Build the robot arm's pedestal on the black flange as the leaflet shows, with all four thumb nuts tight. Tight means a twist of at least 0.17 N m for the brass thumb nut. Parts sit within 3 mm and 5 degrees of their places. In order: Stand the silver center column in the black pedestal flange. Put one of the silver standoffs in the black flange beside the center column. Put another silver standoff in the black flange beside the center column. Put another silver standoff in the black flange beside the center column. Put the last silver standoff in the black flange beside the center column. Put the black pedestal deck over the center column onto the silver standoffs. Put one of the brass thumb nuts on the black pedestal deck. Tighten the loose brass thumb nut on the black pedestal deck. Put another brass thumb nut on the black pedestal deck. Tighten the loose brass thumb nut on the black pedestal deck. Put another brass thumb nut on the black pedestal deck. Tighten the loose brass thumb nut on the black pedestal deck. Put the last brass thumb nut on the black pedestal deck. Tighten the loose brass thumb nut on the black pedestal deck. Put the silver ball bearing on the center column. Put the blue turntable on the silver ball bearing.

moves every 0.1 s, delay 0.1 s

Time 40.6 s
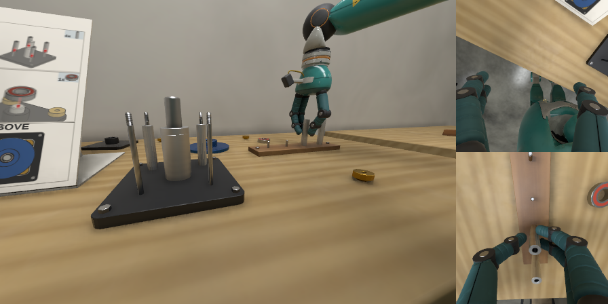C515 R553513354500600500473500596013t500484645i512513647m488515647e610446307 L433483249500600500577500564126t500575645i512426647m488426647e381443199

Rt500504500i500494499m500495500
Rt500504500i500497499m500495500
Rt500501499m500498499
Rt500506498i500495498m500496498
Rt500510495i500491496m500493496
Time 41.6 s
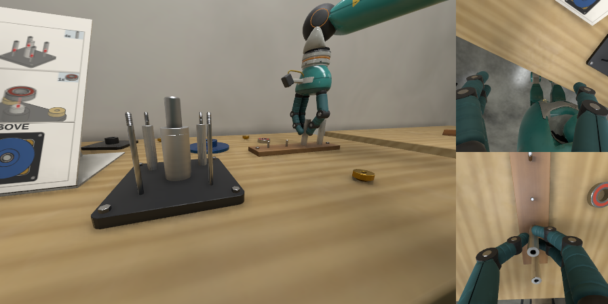C515 R553513354500600500473500596004t500488645i512508646m488510647e610446307 L433483249500600500577500564126t500575645i512426647m488426647e381443199

R500490500
R500480499
R498471498500498500500
R494466495500496500500e500503502
R484465487500494500500
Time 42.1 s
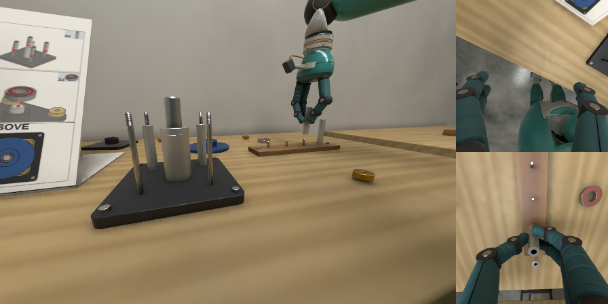C515 R552503353500600501471499596004t500488645i512507646m488510647e611445306 L433483249500600500577500564126t500575645i512426647m488426647e381443199

R474468478500492500500t500508497m500493497
R464472471500490500500t500507497
R459477467501489501500t500508497
R457482465501488501500t500509497i500494498m500492497
R458486464500487500500t500510496i500493497m500491496
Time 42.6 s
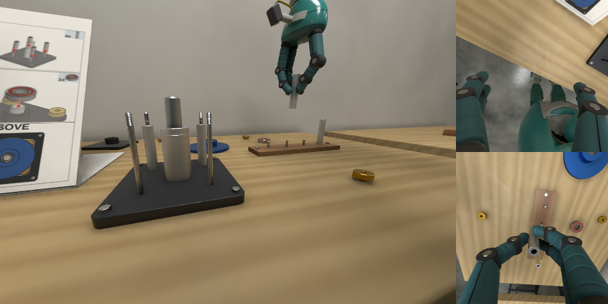C515 R535488339499600502455497589004t500488645i512507646m488510646e606445313 L433483249500600500577500564126t500575645i512426647m488426647e381443199

R456489463500487500500t500509497i500494498m500492497
R455491462500487501500t500510496i500493497m500491496
R455492462500487502500e457491525
R455494462500487502500i500492497e452488522
R456495463501487501500
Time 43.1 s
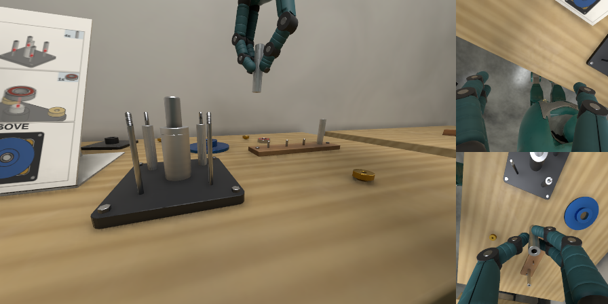C515 R510482319497600503434496575003t500488645i512507647m488510646e586442328 L433483249500600500577500564126t500575645i512426647m488426647e381443199

R456497463501487501500
R456499463500488501500t500509496i500494497
R457501464500488501500t500507497i500496498m500493497e442490506
R458503465500489502500e443491500
R462506469500491501500t500508497i500495498e449495498
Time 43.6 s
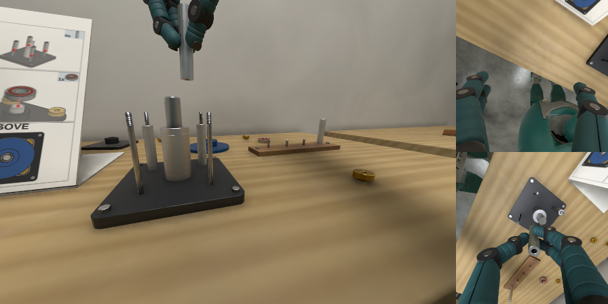C515 R486482299496600504418494558004t500488645i512507647m488510646e554437336 L433483249500600500577500564126t500575645i512426647m488426647e381443199

R474511478500493501500t500509496i500493497m500491496e465500498
R486513488500494501500t500510495i500492497m500490496
R495508496t500508496i500494497m500492496
Rt500506497i500496498m500493497
hold
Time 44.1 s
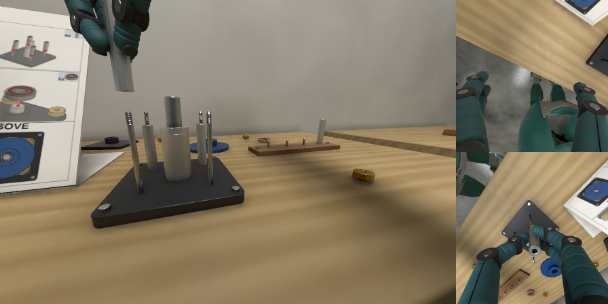C515 R476486290494600504413493549003t500488645i512507646m488510646e536436336 L433482249500600500577500564126t500575645i512426647m488426647e381443199

R500500500
hold
R500502500499500499500
R499504500499500497500
R498505500499500496500
R498505500499500497500
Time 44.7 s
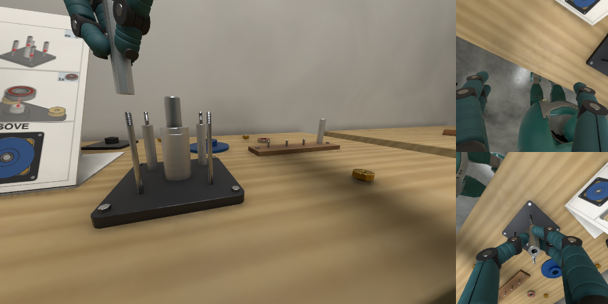C515 R476487290496600503413495549004t500488645i512507646m488510646e535437336 L433482249500600500577500564126t500575645i512426647m488426647e381443199

R500506500
R501507500
R500507500
R499507500
R499507500
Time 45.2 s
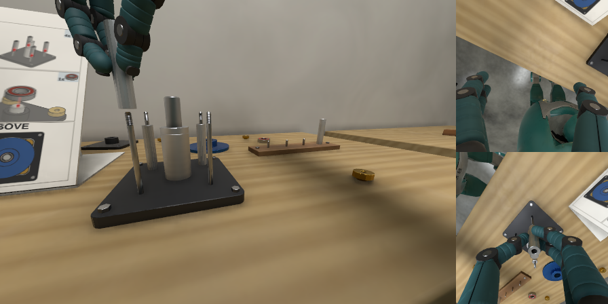C515 R475490290499600502413498549004t500488645i512507646m488510646e534439336 L433482249500600500577500564126t500575645i512426647m488426647e381443199

R500507500
hold
hold
hold
R500512500
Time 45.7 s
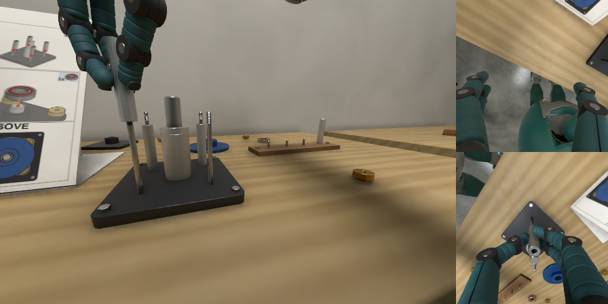C515 R475493290499600502413498549004t500488645i512507646m488510646e534440337 L433482249500600500577500564126t500575645i512426647m488426647e381443199

R500523500
R501528500e497512503
R500528500e498510503
R500528500
R500526500
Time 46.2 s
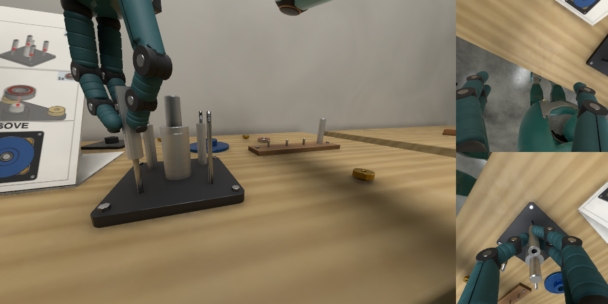C515 R475504290499600502413498549004t500488645i512507646m488510646e532445338 L433482249500600500577500564126t500575645i512426647m488426647e381443199

R500520500
R500512500
hold
hold
R500501500t500508497m500492497
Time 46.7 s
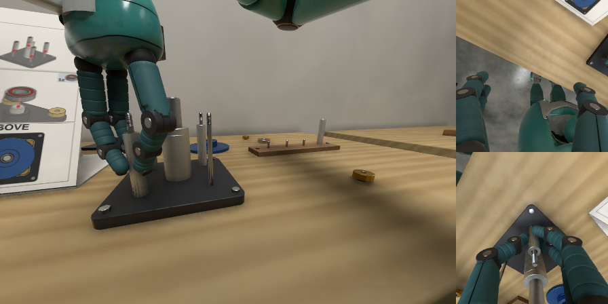C515 R475513290499600502413498549004t500488645i512507646m488510646e531450339 L433483249500600500577500564126t500575645i512426647m488426647e381443199

Rt500507497i500496499m500493497
Rt500505498i500497499m500495498
R500500500t500502500i500499500m500498500
Rt500499500i500501500m500501500
R500498500t500498500i500502500m500502500
R500496500t500497500i500504500m500503500
R500488500t500496500i500505500m500504500
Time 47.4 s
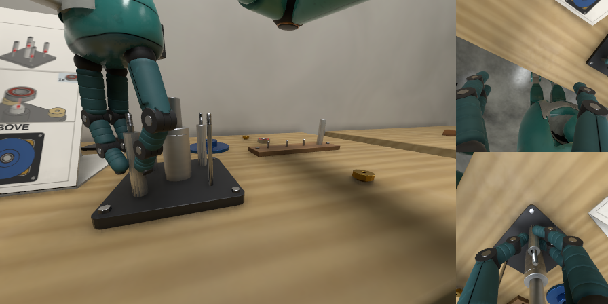C515 R475513290499600502413498549007t500486645i512509647m488512647e531450339 L433483249500600500577500564126t500575645i512426647m488426647e381443199

R500478500t500489500i500515500m500511500
R500464501t500492500i500513500
R501455502500501499500i500509500m500507500e507476494
R508459506500504499500e515477495
R517468512500508500500
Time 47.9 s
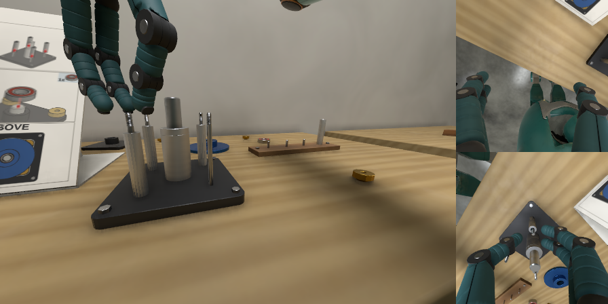C515 R476496291499600502413498550029t500477645i512523647m488522647e534442338 L433483249500600500577500564126t500575645i512426647m488426647e381443199

R530478522500511500500
R541487531499512500500t500499500
R547495536499513499500
R549500537500514499500e568506490
R548503536500515499500e568505483
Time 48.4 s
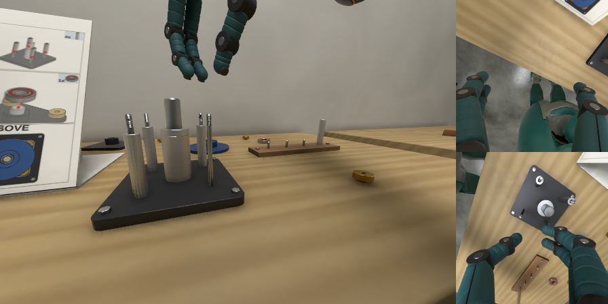C515 R496488306499600501427499568030t500476645i512523647m488523647e559440337 L433483249500600500577500564126t500575645i512426647m488426647e381443199

R548505535500515500500
R548507536500516499500
R549508538500516499500
R549508538500516499500
R549509537500516500500
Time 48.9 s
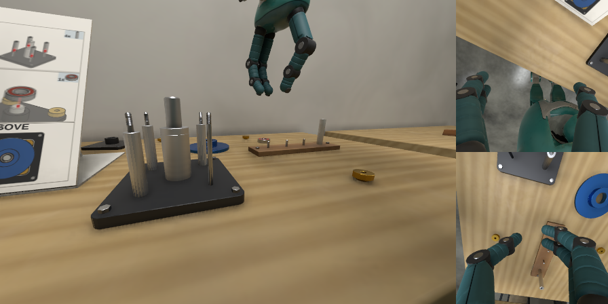C515 R523491326500600500450500586030t500476645i512523647m488523647e594444323 L433483249500600500577500564126t500575645i512426647m488426647e381443199

R549509537500516500500
R550509537501516499500e527504470
R550508537501515499500
R548507537500514500500
R545506534500514500500
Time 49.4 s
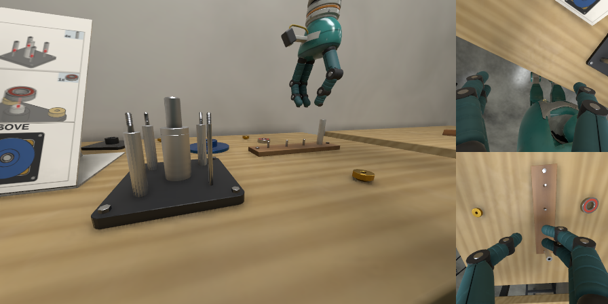C515 R550495346500600500477500597030t500476645i512523647m488523647e611446306 L433483249500600500577500564126t500575645i512426647m488426647e381443199

R538505529501512499500
R527503521501511499500
R515501512500510500500
R507500506
hold
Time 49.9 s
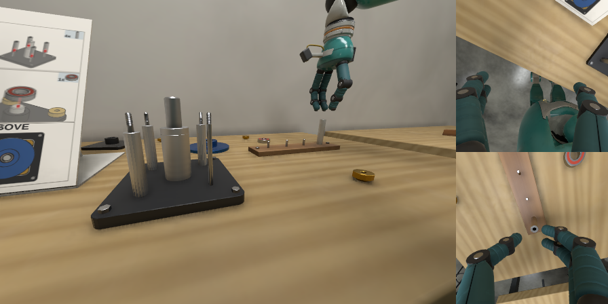C515 R566497357499600500498500600030t500476645i512523647m488523647e614445301 L433483249500600500577500564126t500575645i512426647m488426647e381443199

hold
hold
R498513499e501504501
R497525499
R498529500
R500527500
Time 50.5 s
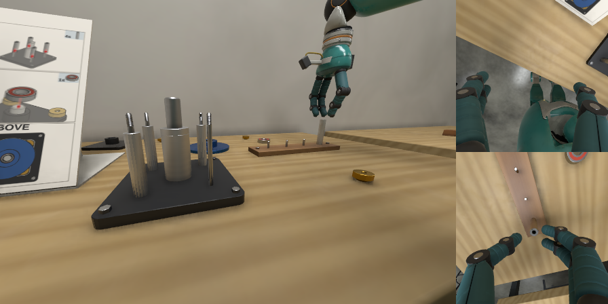C515 R566503357500600500498500600030t500476645i512523647m488523647e614446301 L433483249500600500577500564126t500575645i512426647m488426647e381443199

R500521500
R500515500
R500508500
hold
hold
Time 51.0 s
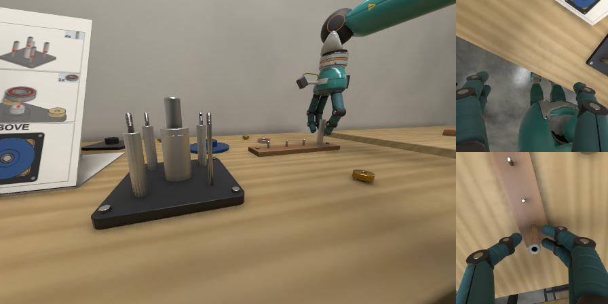C515 R566513357500600500498500600030t500476645i512523647m488523647e614446301 L433483249500600500577500564126t500575645i512426647m488426647e381443199

R500500500
Rt500503500i500496500m500496500
Rt500504500i500495500m500495500
Ri500495500m500495500
Rt500504500i500495500m500495500
Rt500504500i500495500m500495500
Rt500504500i500495500m500495500
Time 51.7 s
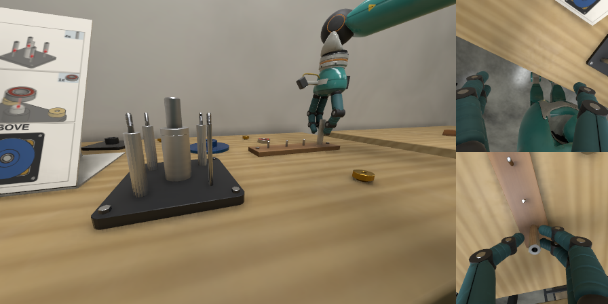C515 R566513357500600500498500600021t500480645i512518647m488518647e614446301 L433483249500600500577500564126t500575645i512426647m488426647e381443199

Rt500504501i500495500m500495500
Rt500504501i500495500m500495500
Rt500504500i500495500m500495500
Rt500506500i500495500m500495500
Rt500501500i500499500m500499500
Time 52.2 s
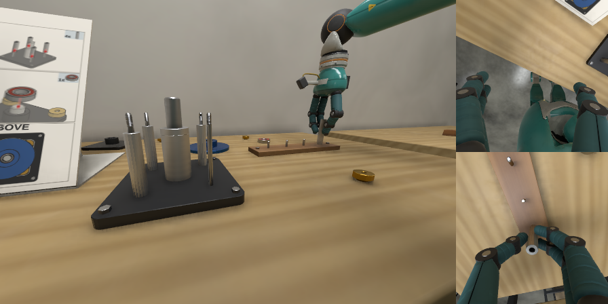C515 R566513357500600500498500600008t500486646i512511647m488511647e614446301 L433483249500600500577500564126t500575645i512426647m488426647e381443199

Rt500505498i500497498m500496498
Rt500509495i500493496m500493496
Rt500512494i500491496m500490496
Rm500491496
hold
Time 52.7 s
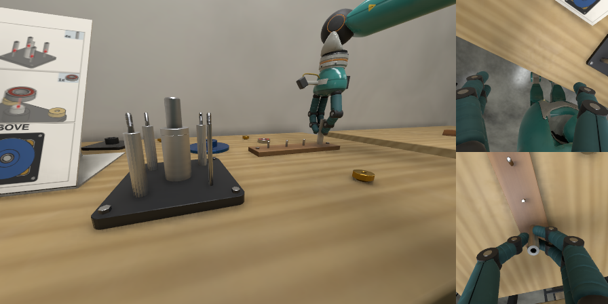C515 R566513357500600500498500600004t500488645i512509646m488510646e614446301 L433483249500600500577500564126t500575645i512426647m488426647e381443199

Rm500490496
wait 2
R500490500
R500479500500501500500
R497471497500502499500
R491468492500503499500e500502501
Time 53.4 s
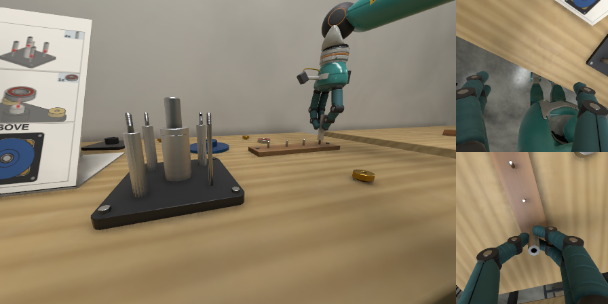C515 R566508358499600500499500600004t500488645i512509646m488509646e614446301 L433483249500600500577500564126t500575645i512426647m488426647e381443199

R479468482501505500500e499503503
R468470472501507500500
R460475464501508500500
R456480461500508500500
R454484460500509500500
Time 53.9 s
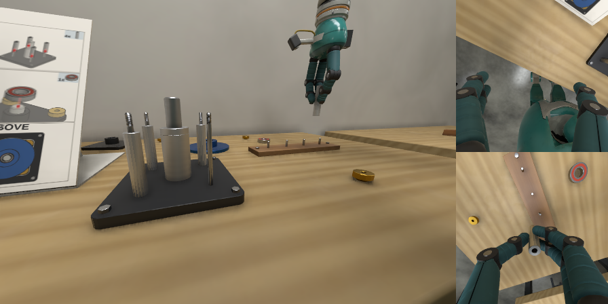C515 R552492346500600502509498600004t500488645i512509646m488509646e613446303 L433483249500600500577500564126t500575645i512426647m488426647e381443199

R454486460501510500500
R454488458501510500500
R453490458500510500500
R452492463500510500500
R451494467500510500500e443492537
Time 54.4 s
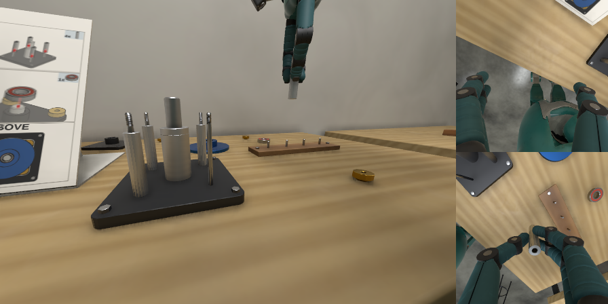C515 R527484324502600505527495596004t500488645i512509646m488509646e599444319 L433483249500600500577500564126t500575645i512426647m488426647e381443199

R450496466500509500500
R451497463501509500500
R456500461500509500500
R462502461500508501500
R475507470500506501500e458491502
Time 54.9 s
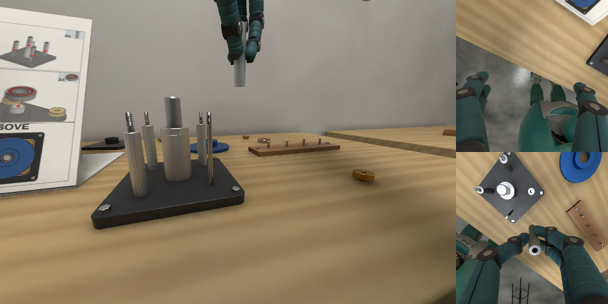C515 R501482304503600506543493590003t500488645i512509646m488509646e564439336 L433483249500600500577500564126t500575645i512426647m488426647e381443199

R488511483500504500500
R496509493
hold
R500500500
hold
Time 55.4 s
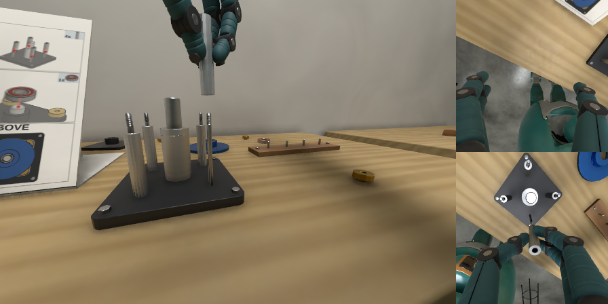C515 R494486295504600506548493587003t500488645i512509646m488509646e550437337 L433483249500600500577500564126t500575645i512426647m488426647e381443199

R500500500
R500504501498500501500
R501508502497501502500
R501509501
R500508500499500501500
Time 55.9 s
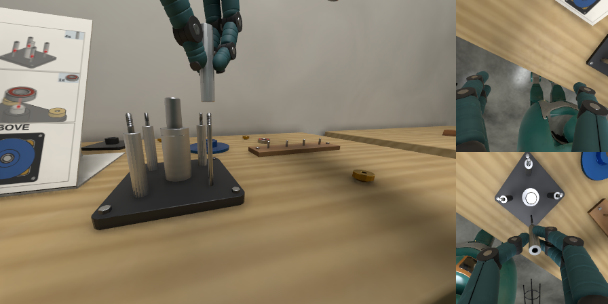C515 R494488296502600503549496587003t500488645i512509646m488509646e552439337 L433483249500600500577500564126t500575645i512426647m488426647e381443199

R500507500
R500507501
R500507500
R500506500
R500503500
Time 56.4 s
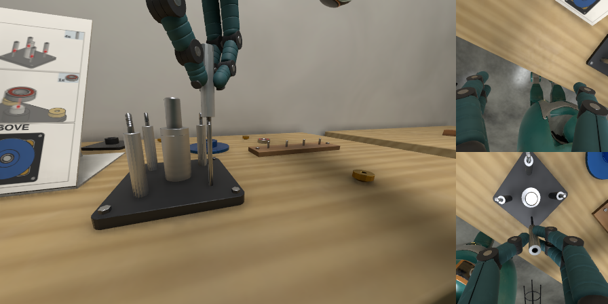C515 R494492296501600503549497587003t500488645i512509646m488509646e553441338 L433483249500600500577500564126t500575645i512426647m488426647e381443199

R500501500
hold
hold
R500511500
R500523500
R500528500
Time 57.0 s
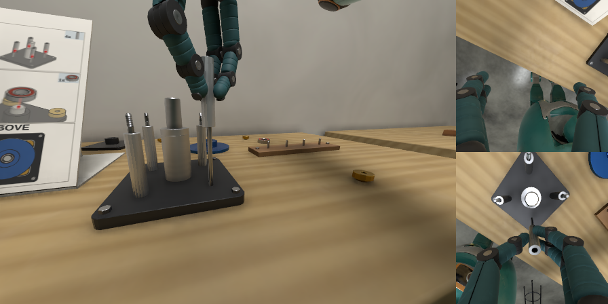C515 R494496296501600503549497587003t500488645i512509646m488509646e553442338 L433483249500600500577500564126t500575645i512426647m488426647e381443199

R500528500e498510503
R501528500
R501526500
R500520500
R500512500
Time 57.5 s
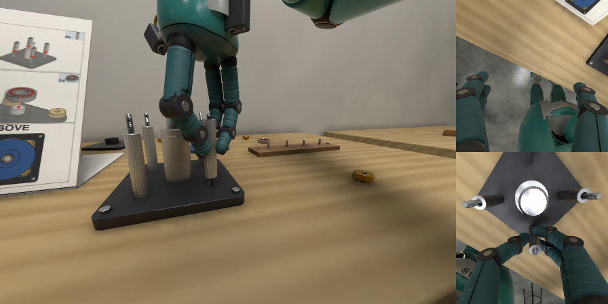C515 R494511296502600503549497587003t500488645i512509646m488509646e552449341 L433483249500600500577500564126t500575645i512426647m488426647e381443199

R500506499
hold
R500500500t500509497i500492497m500490496
hold
Rt500507498i500494498m500493497
Rt500503499i500498499m500498499
Rt500500499i500501500m500501500
R499498500t500498499i500502500m500502500
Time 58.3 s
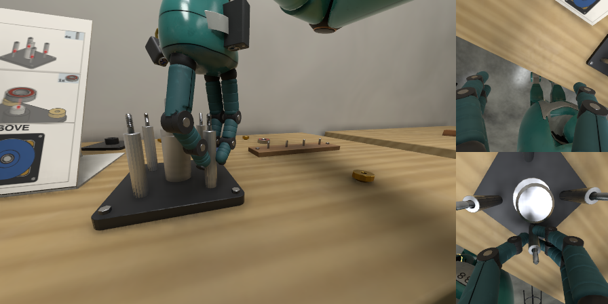C515 R494513296501600503549497587005t500488645i512509646m488509646e551451341 L433483249500600500577500564126t500575645i512426647m488426647e381443199

R499496500t500497500i500503500m500503500
R499489500t500496500i500504500m500504500
R500480500t500490501i500513500m500513500
R500467500i500514500m500514500
R500459501i500509500m500510500e504478492
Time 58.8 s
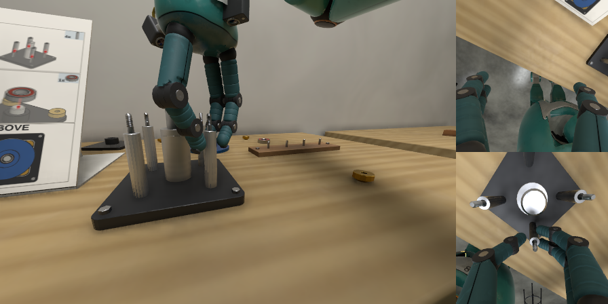C515 R494506296501600503549497587020t500480645i512517646m488518647e552448340 L433483249500600500577500564126t500575645i512426647m488426647e381443199

R499462507i500503500m500503500
R498469516
R495476532
R492481547
R492487554
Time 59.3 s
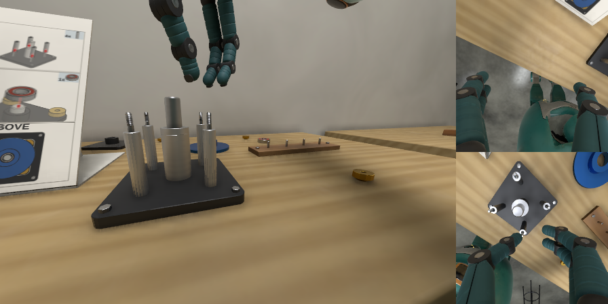C515 R492488306501600502549497587030t500476646i512523646m488524647e557441338 L433482249500600500577500564126t500575645i512426647m488426647e381443199

R492491557500500500500
R492494557e504505501
R491496558500500500500e501503501
R491497559500500501500
R491498558
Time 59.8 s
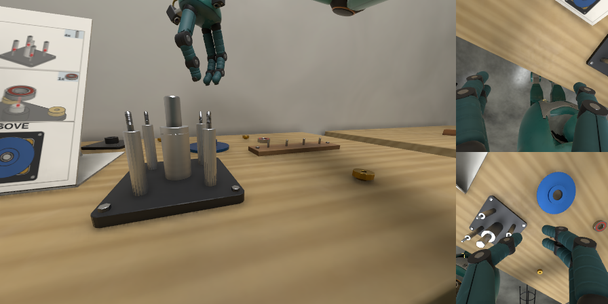C515 R488484337501600501549499587030t500476646i512523646m488523647e560444338 L433482249500600500577500564126t500575645i512426647m488426647e381443199

R491499558
R491499558501500500500
R491499554
R492499548501500500500
R493499535
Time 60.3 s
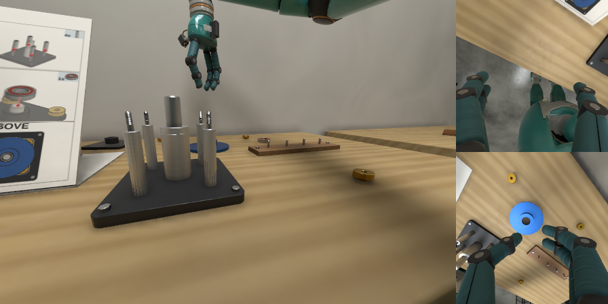C515 R484483368501600500549500587030t500476646i512523646m488523647e551447340 L433482249500600500577500564126t500575645i512426647m488426647e381443199

R495499521
R497499510501500500500
hold
hold
hold
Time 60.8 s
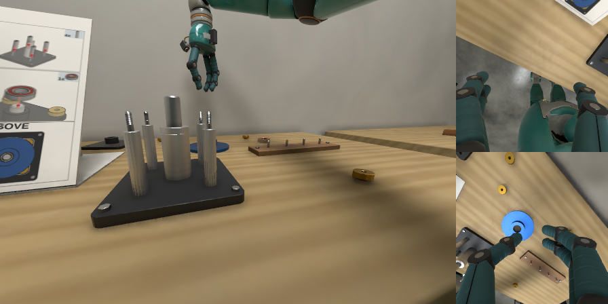C515 R482482376500600500549500587030t500476646i512523646m488523647e543447340 L433482249500600500577500564126t500575645i512426647m488426647e381443199

B500500501
B501499509
B503498524
B504498541
B506497555
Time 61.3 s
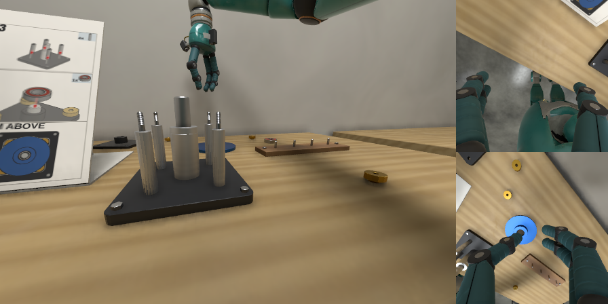C515 R482482376500600500549500587030t500476646i512523646m488523647e546447340 L433482249500600500577500564126t500575645i512426647m488426647e381443201

B507496563
B507496566
B507496565
B506496558
B505497547
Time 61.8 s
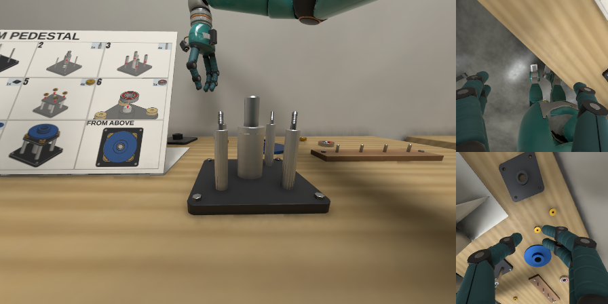C515 R482482376501600500549500587030t500476646i512523646m488523647e546447339 L433482249500600500577500564126t500575645i512426647m488426647e381443202

B503498532
B501499515
R501500500
hold
hold
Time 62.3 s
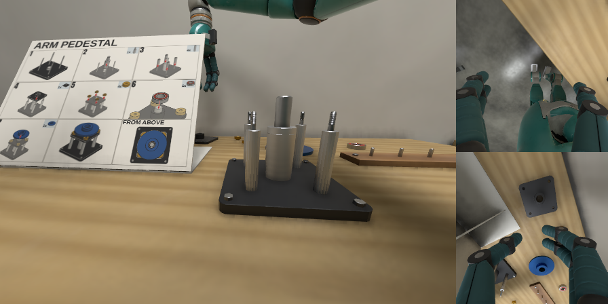C515 R482482376501600500549500587030t500476646i512523646m488523647e543447340 L433482249500600500577500564126t500575645i512426647m488426647e381443199

hold
R496509506500498500500t500498500i500502500m500502500
R492519513500495500500t500491500i500509500m500509500
R488531517500493500500
R487539518500493500500
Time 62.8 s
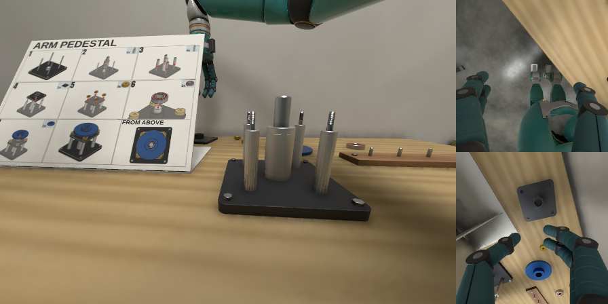C515 R480488380500600500545500589039t500471646i512527647m488528647e541449341 L433482249500600500577500564126t500575645i512426647m488426647e381443199

R489542516500493500500
R490538513500492501500
R493529510501493501500
R496519507501495500500
R498509503500497500500
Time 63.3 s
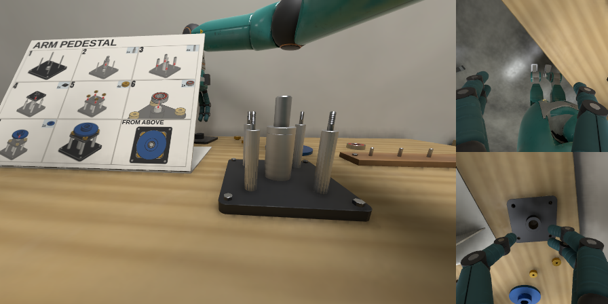C515 R475507387500600500533500595048t500467646i512532647m488532647e534458342 L433482249500600500577500564126t500575645i512426647m488426647e381443199

hold
hold
hold
R500514500
R500528500501500500500
R500529500
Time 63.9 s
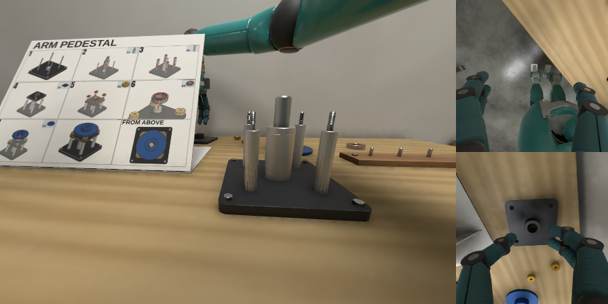C515 R474511387500600500531500595048t500467646i512532647m488532647e533461342 L433482249500600500577500564126t500575645i512426647m488426647e381443200

R500520500
R500510499
hold
hold
Rt500505500i500496500m500496500
